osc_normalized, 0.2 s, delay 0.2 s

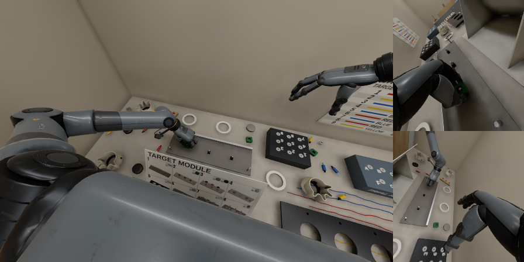R 520 -250 383, 0 0 -100, 34 94 0, 96, tips 17 -13 122, 29 106 123, 6 107 125, -18 107 121. L 414 167 48, 0 0 -100, -2 100 0, 29, tips 17 -24 123, 26 -69 125, 6 -69 124, -13 -42 56. Base. Head 17 57. Camera 117 21 692, 52 16 -84, 29 -96 0

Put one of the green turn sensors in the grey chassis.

[0.000, 0.000, 0.000, 0.000, 0.000, 0.000, -1.00, 0.000, 0.000, 0.000, 0.000, 0.000, 0.000, 0.000, 0.000, 0.000, 0.000, 0.000, 0.000, 0.001, 0.000, -0.010, 0.000, 0.000, 0.000, 0.71, 0.000, 0.000, 0.000, 0.000, 0.000, 0.000, 0.000, 0.000, 0.000, 0.000, 0.000, 0.000, 0.000, 0.000, 0.000, 0.000, 0.000]
